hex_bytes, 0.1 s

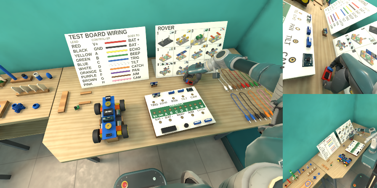R 298 582 509, 0 100 0, -92 0 40, 22, tips 15 20 124, 15 71 125, 6 44 65, -9 41 58, -21 41 53. Base. Head -10 54. Camera 1359, 0 82 58, 100 0 0

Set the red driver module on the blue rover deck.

7FE8027CE800800800EB78008008008008008008008008008008008007FE8067F4800800800800800
